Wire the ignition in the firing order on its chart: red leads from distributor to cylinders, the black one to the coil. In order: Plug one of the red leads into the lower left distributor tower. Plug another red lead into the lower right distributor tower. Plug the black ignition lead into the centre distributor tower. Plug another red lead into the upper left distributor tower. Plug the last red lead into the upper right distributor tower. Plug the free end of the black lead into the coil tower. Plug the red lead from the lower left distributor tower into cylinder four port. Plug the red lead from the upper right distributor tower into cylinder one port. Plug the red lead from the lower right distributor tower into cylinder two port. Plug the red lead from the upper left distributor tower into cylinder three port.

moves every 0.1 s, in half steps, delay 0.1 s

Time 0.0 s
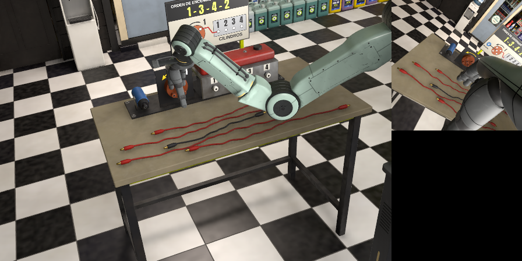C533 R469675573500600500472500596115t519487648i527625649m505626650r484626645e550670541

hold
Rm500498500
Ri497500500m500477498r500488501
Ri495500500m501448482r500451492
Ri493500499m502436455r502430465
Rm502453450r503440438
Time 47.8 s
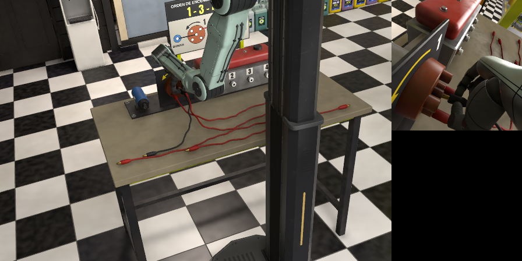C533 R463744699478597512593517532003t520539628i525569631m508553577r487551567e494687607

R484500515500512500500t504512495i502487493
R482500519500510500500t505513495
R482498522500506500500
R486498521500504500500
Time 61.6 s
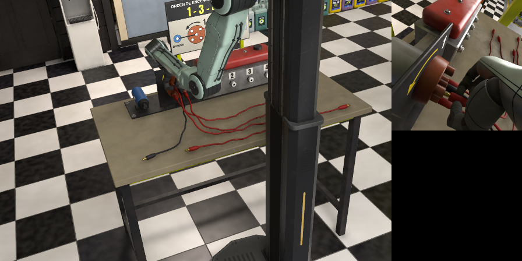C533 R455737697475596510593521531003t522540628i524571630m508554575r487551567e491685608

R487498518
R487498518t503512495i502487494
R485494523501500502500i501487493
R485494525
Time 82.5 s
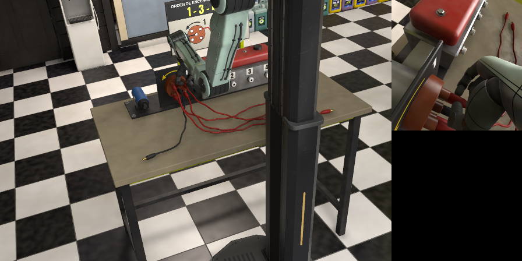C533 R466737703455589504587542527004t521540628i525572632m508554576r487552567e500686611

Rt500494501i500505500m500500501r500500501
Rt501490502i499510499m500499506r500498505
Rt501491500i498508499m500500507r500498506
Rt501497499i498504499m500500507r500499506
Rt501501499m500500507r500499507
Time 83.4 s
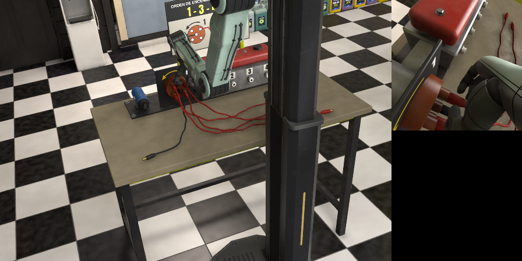C533 R467735703455589504587542527015t522532629i523581631m508553589r487548579e501686611

R519446459500496500500
R495458440502490499500
R453484430504480499500
R425504427504472499500
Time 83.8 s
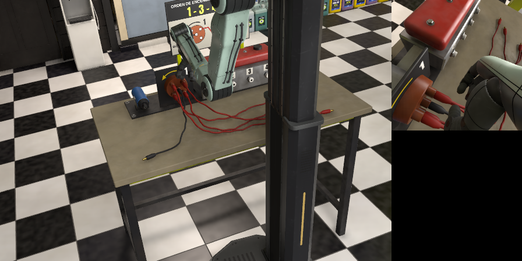C533 R467726694455589503585542532015t522532629i523581631m508553590r487548580e502690602

R417510429502470499500
R418508430502470499500
R418510430503472500500
R419510429503472500500
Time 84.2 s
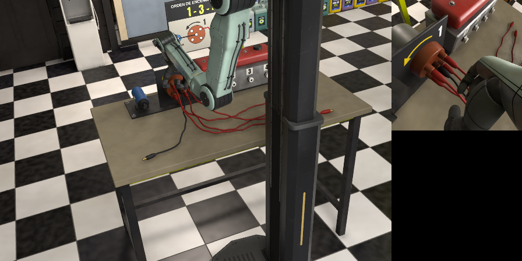C533 R449728677457590496576539552015t522532629i523581631m508553590r487548580e500692593

R420510426503470500500
R423510424503470500500
R427510423503470500500
R429510419503470500500
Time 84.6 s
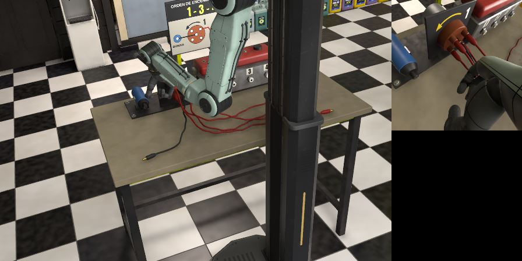C533 R432730660459591489563536568015t522532629i523581631m508553590r487548580e499693587

R432510413504468502500
R437508409504468502500
R445506406504468502500
R450506404503468500500
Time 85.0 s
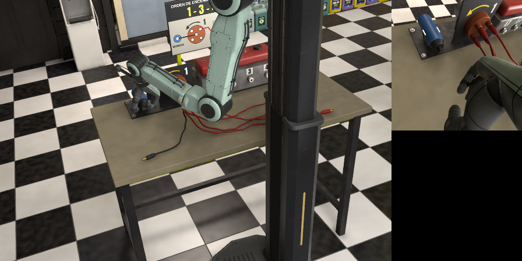C533 R417732641463591484545533583015t522532629i523581631m508553590r487548580e500694580

R455506403503468500500
R461506401504468502500
R467506398503468503500
R470508396503468503500
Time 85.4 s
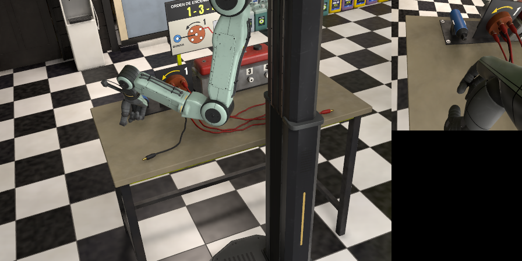C533 R408733618468592479524530593015t522532629i523581631m508553590r487548580e503695575

R473510393503468503500
R477510392501468502500
R483508393504468502500
R489506394504468502500
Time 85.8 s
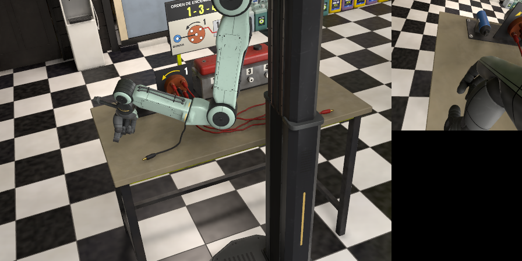C533 R403735594473593475500527596015t522532629i523581631m508553590r487548580e506696571

R494506391503466503500
R500504392501466504500
R508504396501466502500
R514504396503466503500
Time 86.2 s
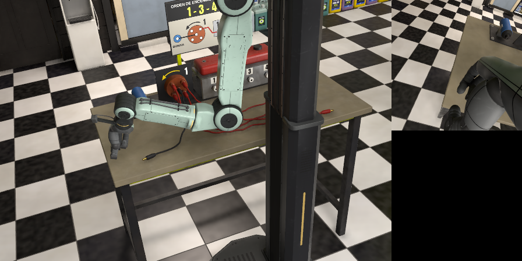C533 R402736573477593472479523595015t522532629i523581631m508553590r487548580e509696569

R520506394503466503500
R527508393503466503500
R532508397501464504500
R536506399500464503500
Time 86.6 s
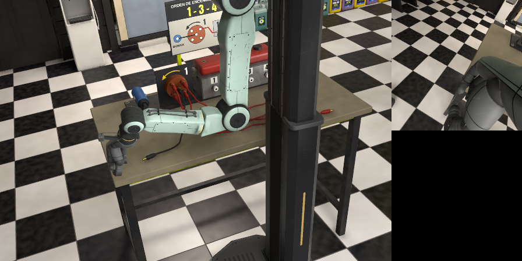C533 R408738547483594471452518586015t522532629i523581631m508553590r487548580e516696569

R543502401501466502500
R547500403501466504500
R551502404501464504500
R558502407501464504500
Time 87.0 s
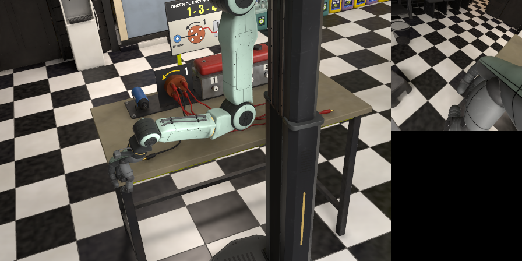C533 R418738524488594469430514570015t522532629i523581631m508553590r487548580e519696571

R563502413500464503500
R568502419500462503500
R573500425501462504500
R579498429501462504500
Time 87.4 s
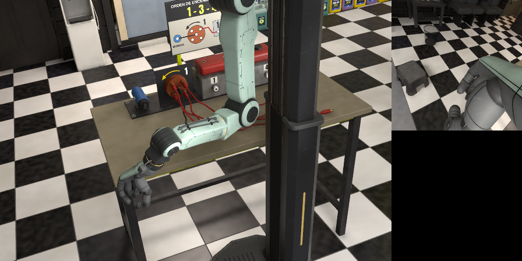C533 R433739506494595469413510548015t522532629i523581631m508553590r487548580e522696576

R581500432500462503500
R585502436500462503500
R587504442500462503500
R590502446500462503500
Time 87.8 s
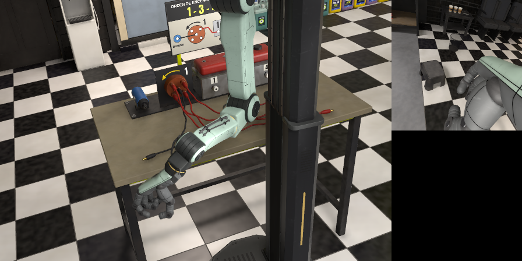C533 R452739491498595470403505522015t522532629i523581631m508553590r487548580e523695581

R591500447498464504500
R588500447498464504500
R584500448500466503500
R569500455501472502500
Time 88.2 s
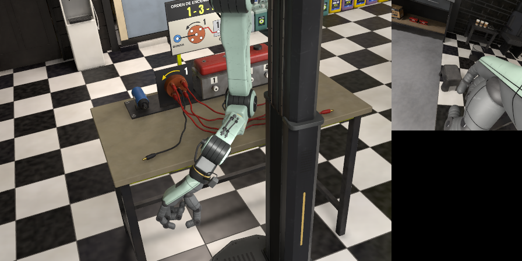C533 R472739479502596471400501495015t522532629i523581631m508553590r487548580e521695584

R548502467500478500500
R528502480499486498500
R512500493
R503500500
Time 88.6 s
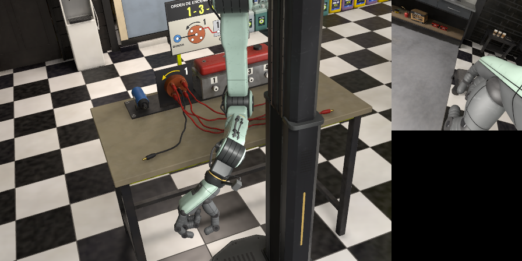C533 R481739473505596472402500481015t522532629i523581631m508553590r487548580e520695584

hold
hold
B499500498
B495500491
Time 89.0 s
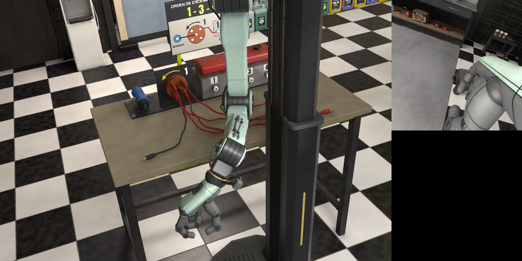C533 R481739473506596471402500481015t522532629i523581631m508553590r487548580e520695584

B489500481
B483500471
B478501462
R501498502 B474501453
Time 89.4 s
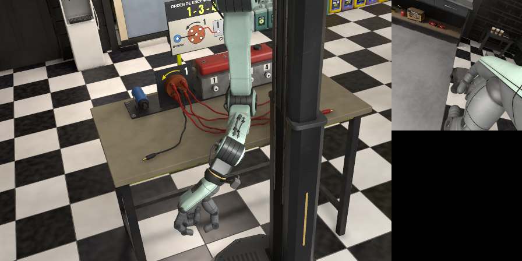C533 R480739478504596471401501488015t522532629i523581631m508553590r487548580e528695587

B471501448
B468502443
B465502439
B464502439
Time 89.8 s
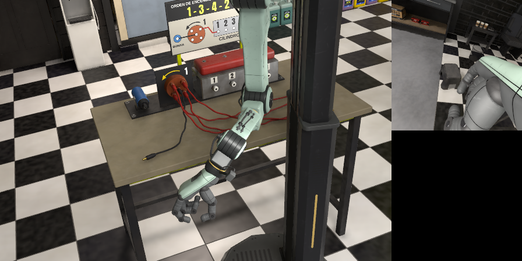C533 R478739490500596471400500503015t522532629i523581631m508553590r487548580e539695590

B464502438
R500500500 B464502439
B466502442
B469502446
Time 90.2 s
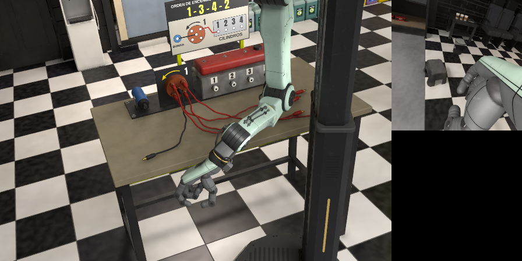C533 R479739507493596471403500524015t522532629i523581631m508553590r487548580e563695591

B473502452
B476501460
B481501469
R499500498 B487501477
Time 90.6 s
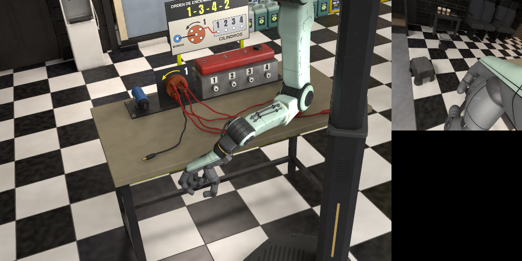C533 R482739518489596473407500537015t522532629i523581631m508553590r487548580e575695590

R499502498 B492501486
R499502498 B497500494
B503500493
B509500484
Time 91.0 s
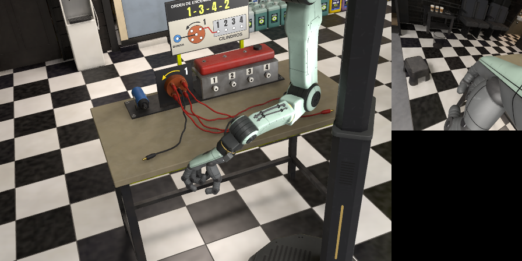C533 R482739520488596473409500541015t522532629i523581631m508553590r487548580e577695589

B515500473
R497500503 B520500463
B524499455
R497500503 B527499447
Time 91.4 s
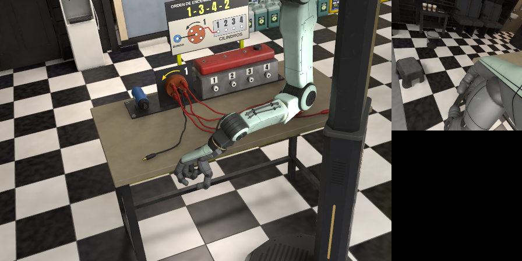C533 R471739532486596474413500549015t522532629i523581631m508553590r487548580e571695594

B530499443
R500500503 B532498439
B534498435
B535498436
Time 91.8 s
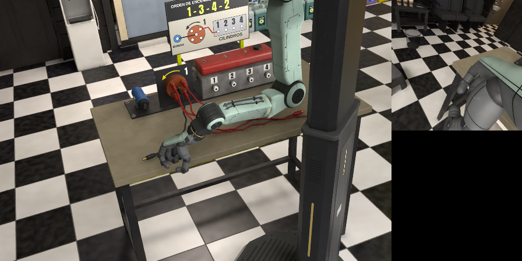C533 R454739560482596477423500563015t522532629i523581631m508553590r487548580e563695602

B534498437
B532498439
B530498444
B528499450
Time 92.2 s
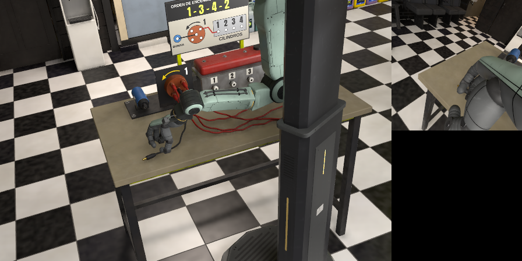C533 R440739592478596481436501577015t522532629i523581631m508553590r487548580e556695612

B524499457
B519499464
R500500497 B514499474
B509500485
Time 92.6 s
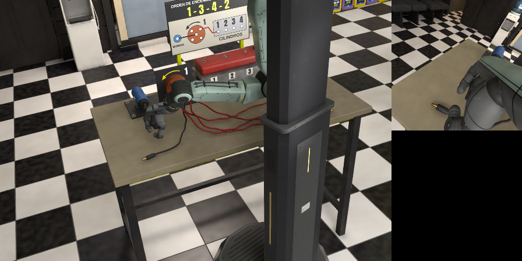C533 R435739614476596484446501584015t522532629i523581631m508553590r487548580e552695619

R502498496
R502498496
hold
hold
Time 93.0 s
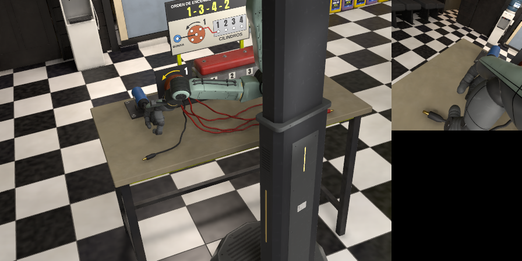C533 R435739617475596484448500585015t522532629i523581631m508553590r487548580e552695620

hold
hold
R500514500
R500530497
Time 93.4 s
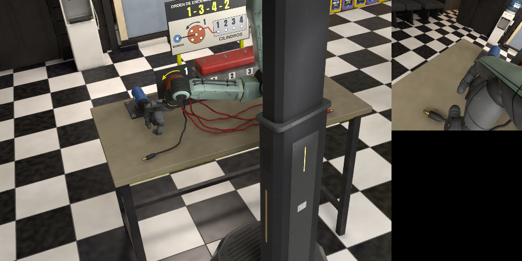C533 R435739617475596484448500585015t522532629i523581631m508553590r487548580e552695620

R497548497
R495560497
R495562497500498500500
R497556497
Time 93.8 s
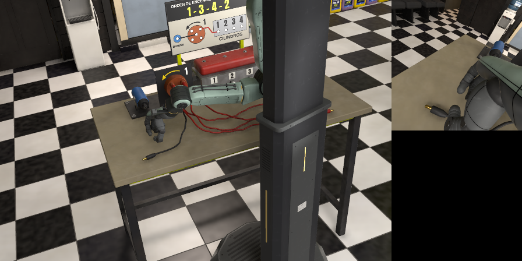C533 R434751616476596484447500585015t522532629i523581631m508553590r487548580e551695620

R500542497
R500528497
hold
R499502498
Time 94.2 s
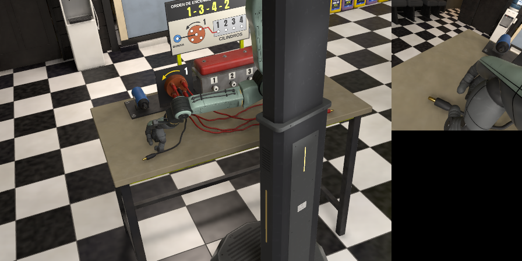C533 R434759615476596484447500585015t522532629i523581631m508553590r487548580e551695620

R500500500
hold
R500500500
hold
R495504497
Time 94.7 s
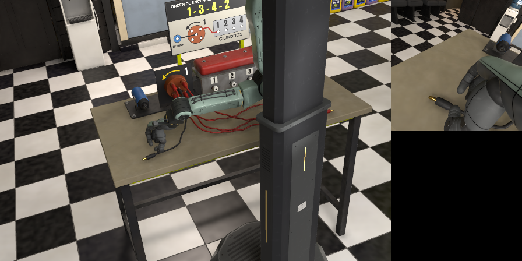C533 R434759615475596484447500585015t522532629i523581631m508553590r487548580e551695620

R485514491
R479524486
R479534486
R485536491t500503500i501496500
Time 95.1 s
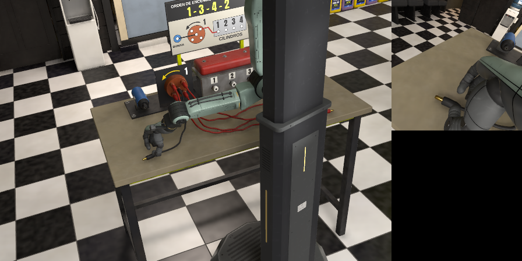C533 R430763613476596484447500585015t522532629i523581631m508553590r487548580e547696619

R495530497t500501500i500499500
R500520500t500503499i500497499m500500498r500500498
Rt500501500i500498500m499500500r500500501
R500500500t500499500i500498500m499500500r500500501
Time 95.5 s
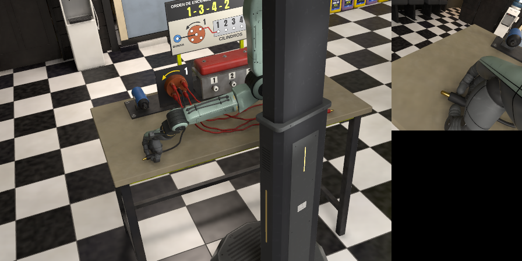C533 R429769612476596484447500585012t522534628i523578630m508553589r487548579e544696618

Rt500502499i501497499m500500498r500500499
Rt500502500i500498500m501500501r500501500
Rt500504500i501495500r500500501
Rt500504501i500496501m500500502r500500501
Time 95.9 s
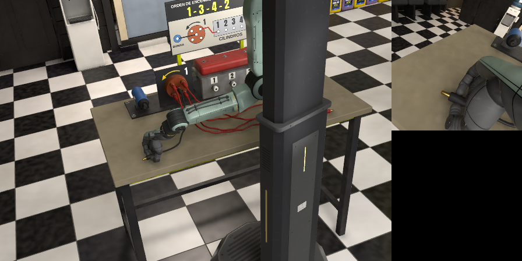C533 R429769612476596484447500585008t523536628i524575630m508552589r487549580e544696618

Ri501495500
Rt499500500i499500500
Rt500500499i500498499m500500499r500500499
Rt500503498i500496498m500500496r500500497
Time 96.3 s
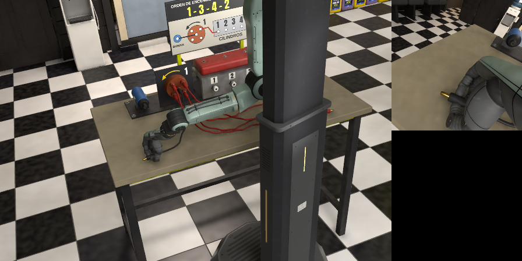C533 R429769612475596484447500585005t522538629i524572631m508552590r487548580e544696618

Rt501505497i501494497r500500496
Rm500500496
Rt501506498i501494498m500500496r500500497
Rm500500496r500500497
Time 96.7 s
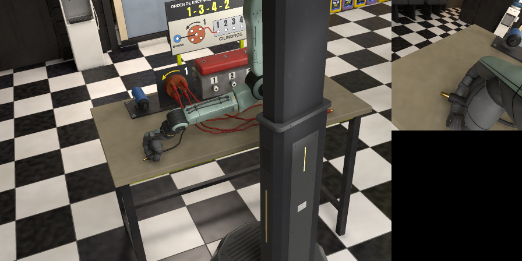C533 R429769612476596484447500585003t522539628i524570630m508552584r487548575e544696618

Rm500500496r500500497
R500496500t500507498i501493497m500500496r500500497
R500478500t501508497i502492496m500500496r500501497
R500458503500502500500t501509497i502491496m500500497r500501497
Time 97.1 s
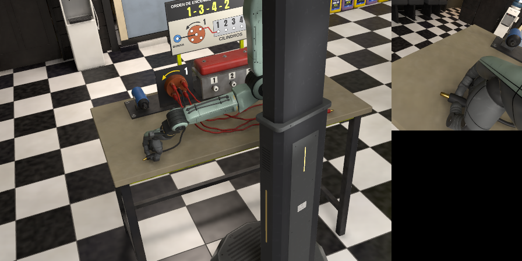C533 R429767612475596484447500585003t522539628i524570630m508553579r487549571e544696618

R498440510500508500500m500501497r500501497
R499434518497516500500
R498456530497526500500r500501498
R497482538497532500500
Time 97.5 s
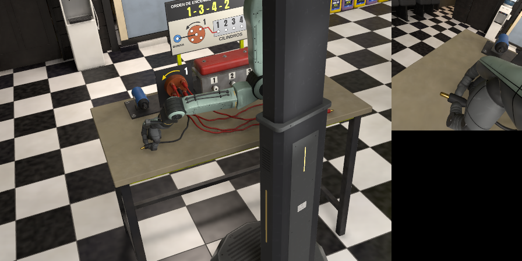C533 R429755617473595486458501591003t522539628i525570631m508554576r487550568e544696618

R497494541496536498500
R499496540497536497500r499501499
R500496538497536497500
R500496538496538498500
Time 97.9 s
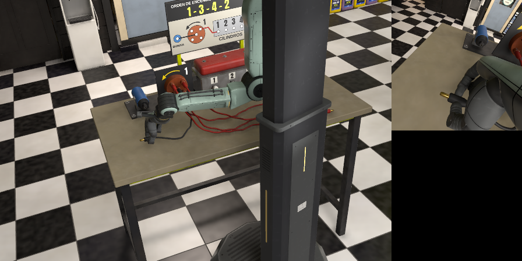C533 R428754626471595491484505599003t522539628i525570631m508554576r486551567e538696617

R499496540497538497500
R497494541497536497500
R499496540497536497500
R499496540496536498500
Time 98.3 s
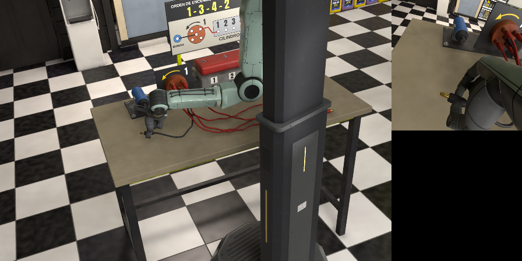C533 R428753635471596496513508599003t522539628i525570631m508554576r486551567e530696616

R499496540496536498500
R500494541497536497500
R499494540497536497500
R497494538496536498500
